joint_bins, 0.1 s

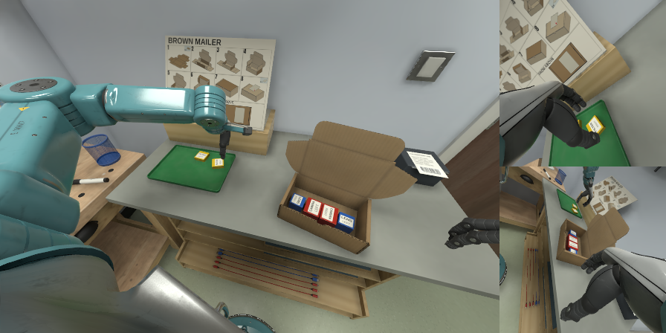R joints 83 80 -63 124 105 -66 -18, 410 -270 1033, 1 0 -100, 50 86 1, 85, tips 15 -3 124, 21 97 125, 4 97 125. L joints 108 63 -101 121 54 -88 86, 503 332 988, -2 9 -100, -88 -48 -2, 57, tips 15 -11 124, 21 -82 125, 4 -83 125. Torso joints 280. Base. Head 29 44. Camera 151 40 1338, 63 35 -70, 48 -88 0

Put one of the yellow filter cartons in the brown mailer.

128 128 128 128 128 128 128 224 128 128 128 128 128 128 128 128 128 125 133 129 123 128 133 130 151 128 128 128 128 128 128 128 128 128 128 128 128 128 128 128
